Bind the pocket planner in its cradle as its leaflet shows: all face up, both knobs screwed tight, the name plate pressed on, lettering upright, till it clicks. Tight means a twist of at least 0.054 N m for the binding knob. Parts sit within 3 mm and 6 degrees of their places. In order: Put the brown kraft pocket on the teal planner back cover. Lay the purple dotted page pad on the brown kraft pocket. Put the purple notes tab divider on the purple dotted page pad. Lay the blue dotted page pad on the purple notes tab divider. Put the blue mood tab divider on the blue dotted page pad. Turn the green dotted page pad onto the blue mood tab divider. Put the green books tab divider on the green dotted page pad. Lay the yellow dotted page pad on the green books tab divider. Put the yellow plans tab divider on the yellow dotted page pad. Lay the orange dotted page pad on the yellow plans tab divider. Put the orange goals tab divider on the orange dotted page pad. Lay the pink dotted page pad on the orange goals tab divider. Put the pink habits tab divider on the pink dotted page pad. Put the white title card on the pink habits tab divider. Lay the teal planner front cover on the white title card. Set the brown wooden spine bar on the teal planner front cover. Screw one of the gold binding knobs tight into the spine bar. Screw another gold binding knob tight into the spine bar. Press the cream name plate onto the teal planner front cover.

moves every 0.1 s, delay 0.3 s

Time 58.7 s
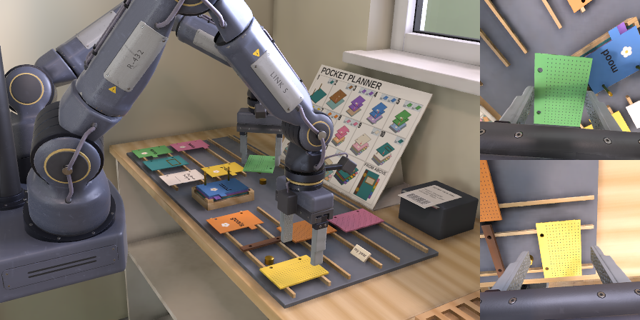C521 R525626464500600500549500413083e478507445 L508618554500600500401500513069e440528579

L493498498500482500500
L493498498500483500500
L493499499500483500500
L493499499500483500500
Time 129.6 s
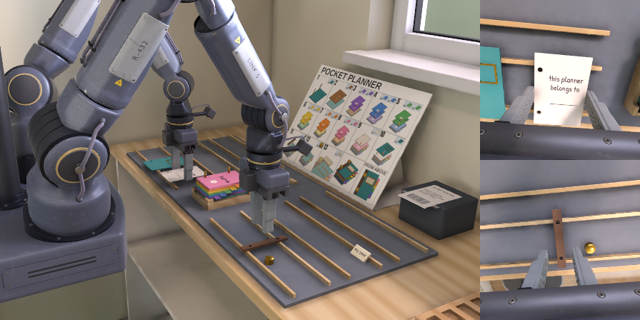C521 R508626487500600500549500413033e474503455 L458633574500600500549500413069e419507577

L529479470
L533490465
L536497463
L535499464
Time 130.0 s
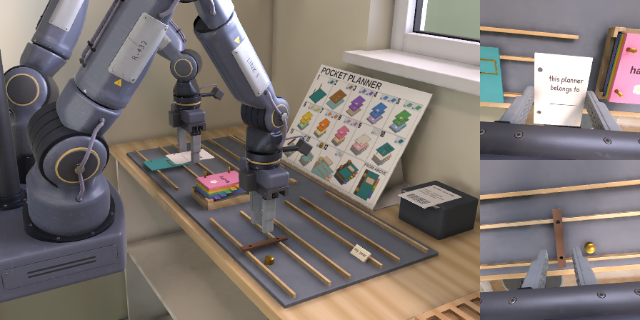C521 R507626487500600500549500413033e474503455 L465619567500600500549500413069e413502574

L531501469
L524503476
L514506486
L506508493
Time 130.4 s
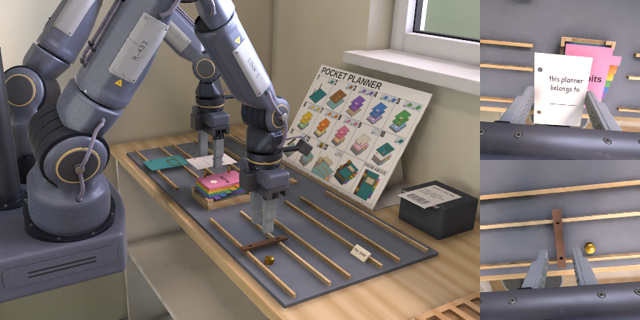C521 R508626487500600500549500413033e474503455 L480618552499600500549500413069e423505566

L501506498
L499502500
hold
hold
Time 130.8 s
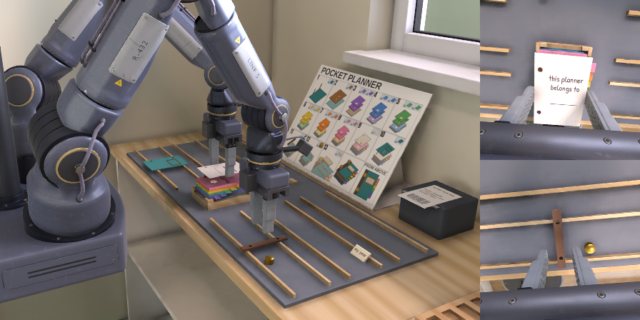C521 R508626487500600500549500413033e474503455 L485620547499600500549500413069e429509562

hold
L498501500
L498503500
L498504500
L498503500
L499503500
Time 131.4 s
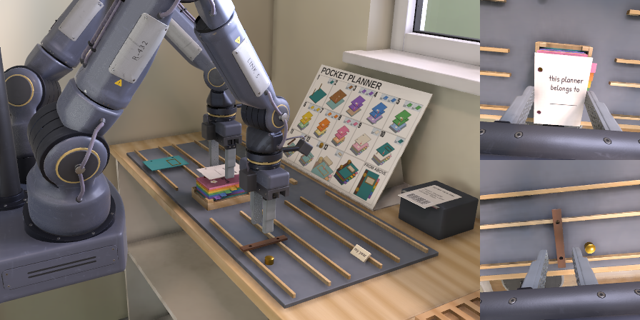C521 R508626487500600500549500413033e474503455 L485621547499600500549500413069e430509562

L499504500
L499505500
L499505500500499499500
L499505500
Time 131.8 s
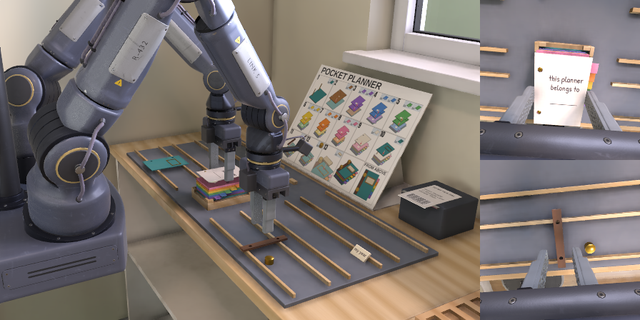C521 R508626487500600500549500413033e474503455 L485623547499600500549500413069e431509562

L499504500500500500500
L499503500
L499501500500500500514e501502504
L499500500500500500510
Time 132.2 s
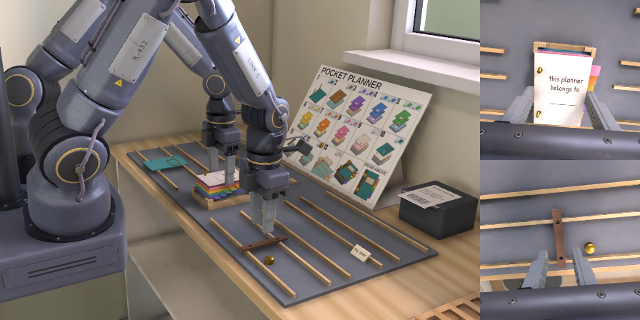C521 R508626487500600500549500413033e474503455 L485625547500600500550500413069e432510561

hold
hold
hold
hold
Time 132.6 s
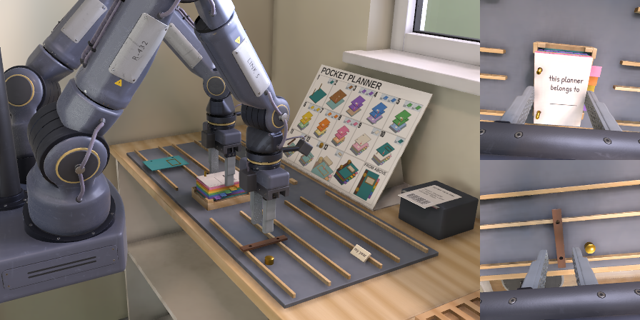C521 R508626487500600500549500413033e474503455 L485626547499600500550500413069e432511562

hold
hold
L499494500
L498487501500500499510
L495480504
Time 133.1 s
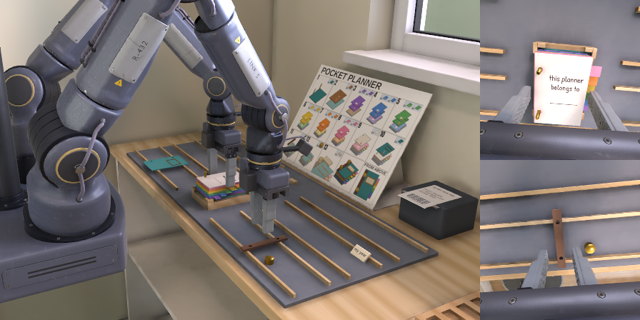C521 R508626487500600500549500413033e474503455 L485626547499600500550500413079e432511562

L491477510
L483483521
L475491531
L469498538
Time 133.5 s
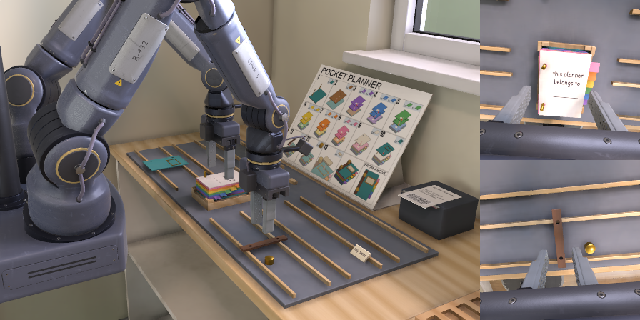C521 R508626487500600500549500413033e474503455 L484620548500600500549500413084e429509563

L467500541
L466502543
L466503542
L466506542
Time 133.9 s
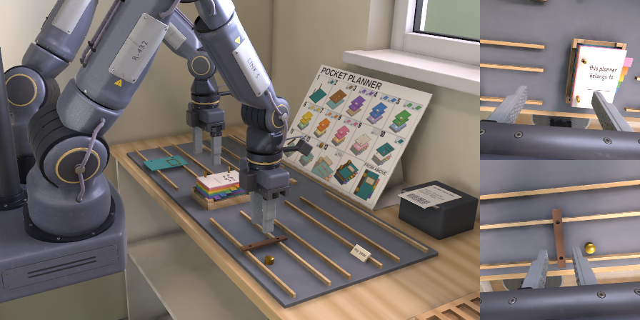C521 R508626487500600500549500413033e474503455 L474617561500600500549500413089e419504569

L466509541
L467512541
L468513540
L471512537
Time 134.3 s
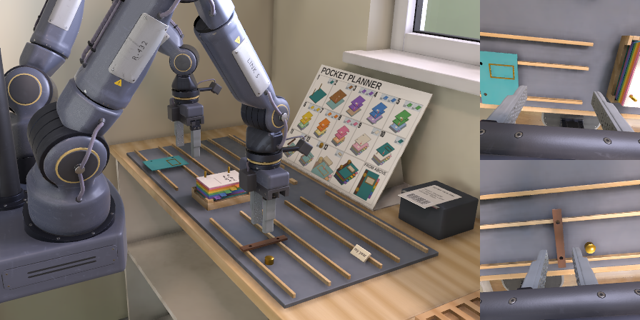C521 R508626487500600500549500413033e474503455 L460619579500600500549499413089e409502577

L473511532
L480508523
L487505515
L494502507
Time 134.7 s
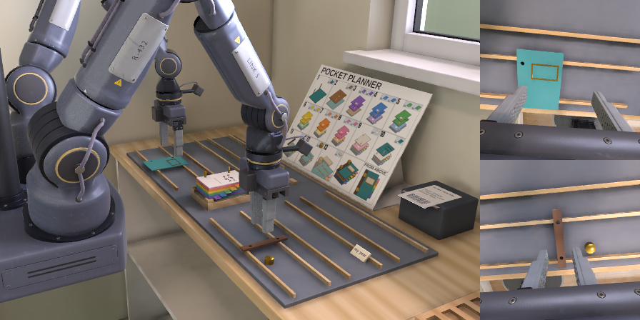C521 R508626487500600500549500413033e474503455 L448624594500600500549499413089e402503584

hold
hold
hold
hold
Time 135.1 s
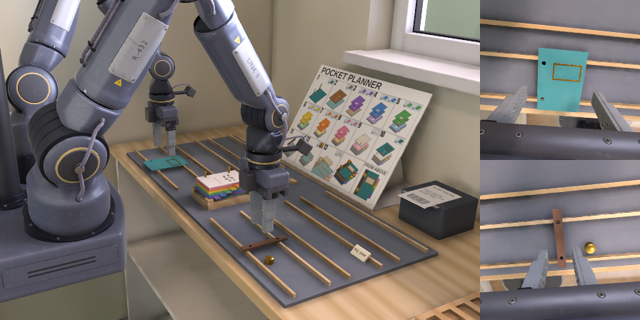C521 R507626487500600500549500413033e474503455 L443626600500600500549500413089e400504587

hold
L500499499
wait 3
L500505499
L500511499
L499517500
L499519500500501500500
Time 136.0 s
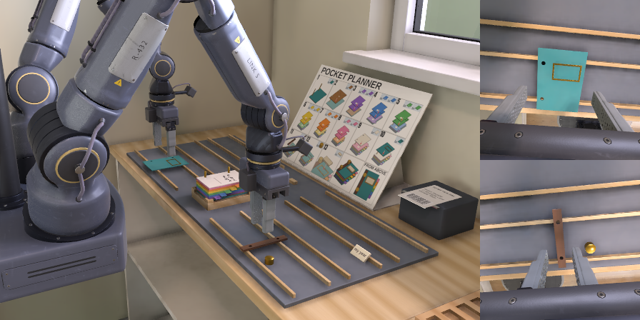C521 R508626487500600500549500413033e474503455 L443626600500600500550500413089e400504587

L499518500
L499513500500500500500
L499507499
hold
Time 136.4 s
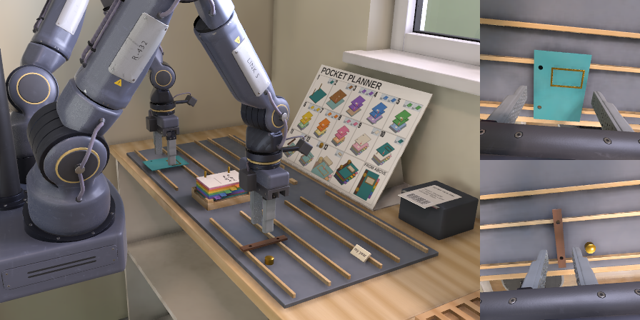C521 R508626487500600500549500413033e474503455 L444634600500600500549500413089e405507589

hold
L499499500500500500478
hold
hold
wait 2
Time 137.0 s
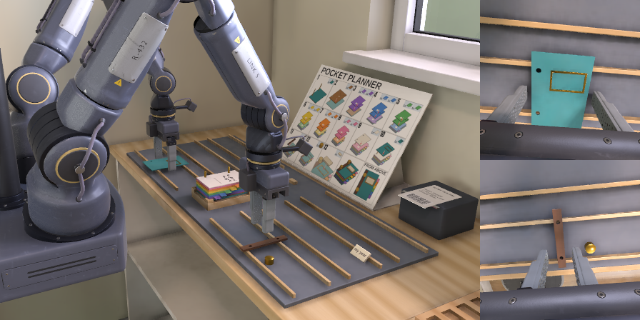C521 R507626487500600500549500413033e474503455 L443637600500600500549500413089e408509590

hold
hold
hold
hold
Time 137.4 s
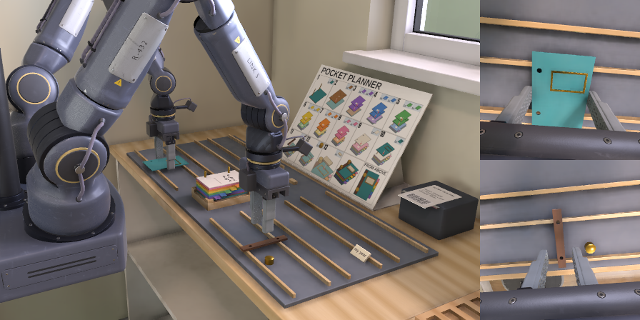C521 R508626487500600500549500413033e474503455 L443636600500600500549500413075e407509590

hold
L500499499500500500490
L500493499
L500485499
L502471496
L506461491
L515460480
L524470469
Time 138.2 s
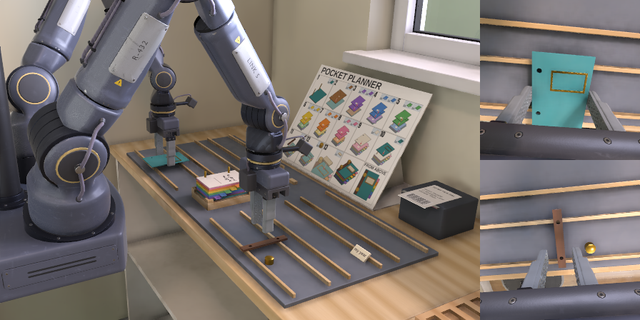C521 R508626487500600500549500413033e474503455 L444633600500600500549500413075e406507589

L530482461
L533492457
L534498456
L534500455
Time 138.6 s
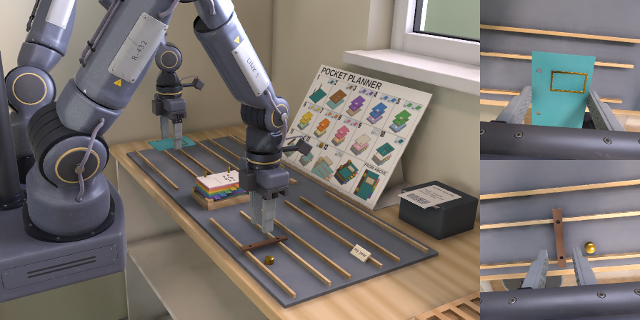C521 R507626487500600500549500413033e474503455 L449619592500600500549500413075e400501583

L535499454
L535499455
L535499456e530510483
L534500456
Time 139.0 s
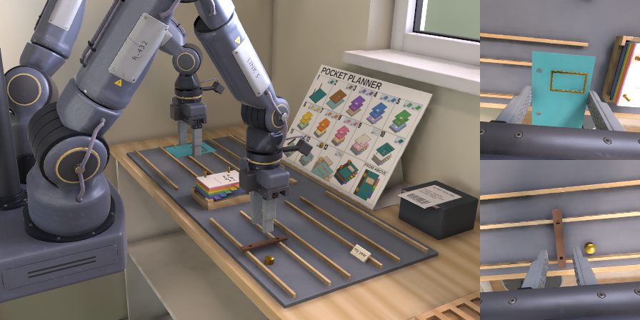C521 R508626487500600500549500413033e474503455 L464618575499600500549500413075e410502576

L530501461
L524502468
L514506481
L506509491
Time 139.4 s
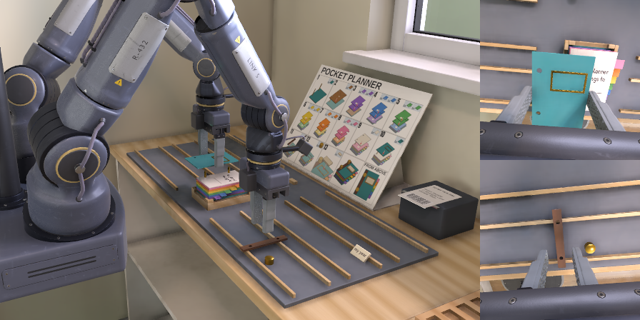C521 R508626487500600500549500413033e474503455 L480618554499600500549500413075e422505568

L501507498
L500502500
hold
hold
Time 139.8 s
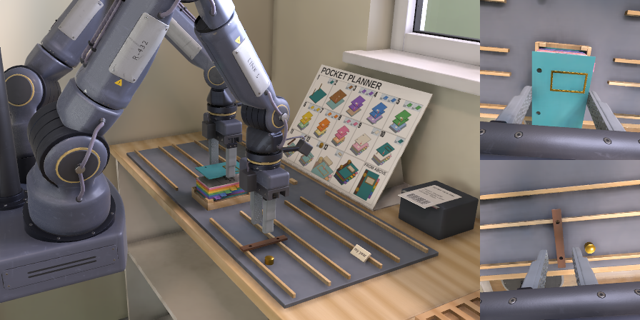C521 R508626487500600500549500413033e474503455 L486620547499600500549500413075e429509563

hold
hold
L498499501
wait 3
L499500500
L499501500
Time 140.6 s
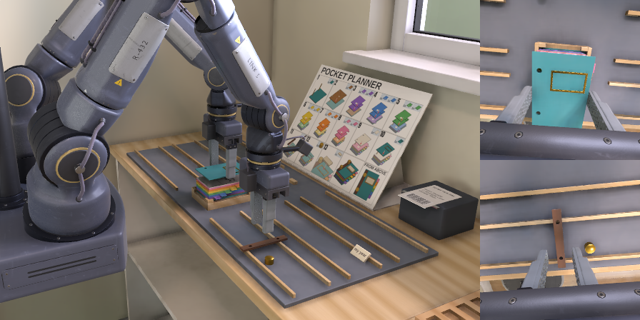C521 R508626487500600500549500413033e474503455 L485621547500600500549500413075e430509563

L498503500
L498503500
L499503500
L499503500
L499503500
